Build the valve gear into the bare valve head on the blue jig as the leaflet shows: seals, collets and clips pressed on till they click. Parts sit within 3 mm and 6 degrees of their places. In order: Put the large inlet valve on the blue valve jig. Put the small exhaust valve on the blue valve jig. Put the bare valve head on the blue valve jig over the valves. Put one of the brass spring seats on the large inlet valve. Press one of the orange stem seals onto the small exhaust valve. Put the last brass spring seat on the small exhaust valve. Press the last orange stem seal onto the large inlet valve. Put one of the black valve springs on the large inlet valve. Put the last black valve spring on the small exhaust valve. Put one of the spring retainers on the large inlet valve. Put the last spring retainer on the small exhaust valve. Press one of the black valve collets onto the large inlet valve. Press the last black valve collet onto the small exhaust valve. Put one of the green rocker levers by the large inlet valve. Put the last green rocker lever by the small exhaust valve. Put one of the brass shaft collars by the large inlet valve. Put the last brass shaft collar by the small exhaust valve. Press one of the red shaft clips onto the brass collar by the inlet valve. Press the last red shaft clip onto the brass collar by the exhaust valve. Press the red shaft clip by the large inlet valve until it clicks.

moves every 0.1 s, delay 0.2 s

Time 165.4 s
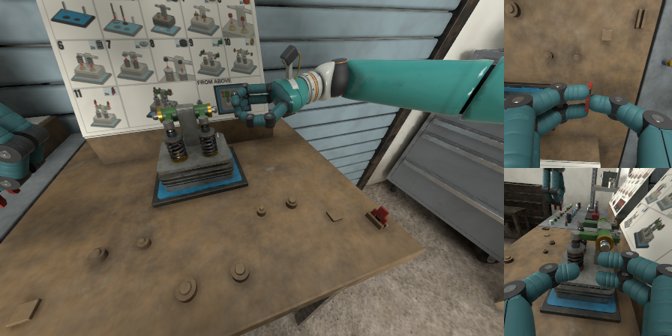C540 R496536324411527463457481588016t500483629i512518630m488515630e593511287 L440531281502600501405503469000t500509629i512493630m488493631e384486231 E483540

R539503476530488485500t500499501i500500501m500501501 L519484543e523479533
R537503475530486484500t500500501i500499501 L519485543501500499500
R535503475529483483500m500502501 L521487545
R533503475527482483500m500501500 L522490546501500499500
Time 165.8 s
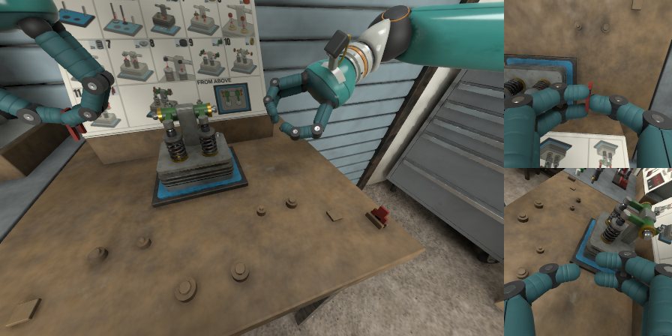C540 R514538315426560469437457565015t500483629i512516631m488514630e612499283 L449524300504600501405504469000t500509629i512493630m488493631e395479247 E483540

R534504475525480482500 L520498542
R535506474523478481500 L516506535
R534507473521477480500 L510509522
R533508473518477480500 L504508510
